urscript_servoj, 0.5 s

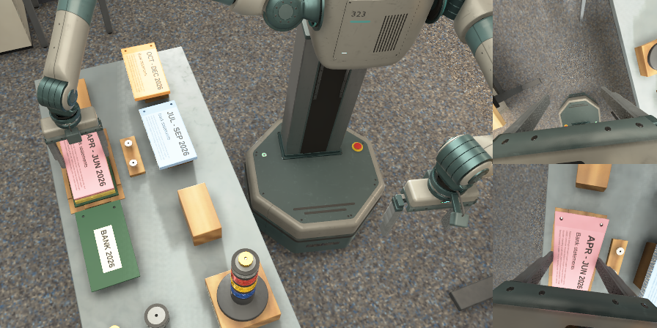R joints 21 114 -63 93 116 -52 -37, 270 -782 860, -1 0 -100, -23 97 0, 105. L joints 85 6 -62 79 79 -115 70, 639 -26 1027, 0 0 -100, 0 -100 0, 128. Torso joints 654. Base. Camera 1058 -481 1986, -54 10 -84, 12 99 4
servoj([0.3750, 1.9971, -1.1025, 1.6242, 2.0250, -0.9154, -0.6468]) # right
rq_move(47) # right
servoj([1.4863, 0.0967, -1.0884, 1.3764, 1.3802, -2.0153, 1.2155]) # left
rq_move(0) # left
set_torso([0.654])
set_base([0.000, 0.000, 0.0000])

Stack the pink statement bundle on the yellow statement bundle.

servoj([0.3715, 1.9601, -1.1255, 1.6081, 2.0127, -0.8812, -0.6411]) # right
rq_move(67) # right
servoj([1.4896, 0.0876, -1.0918, 1.3607, 1.3777, -2.0144, 1.2100]) # left
set_torso([0.653])
set_base([0.000, 0.000, 0.0001])
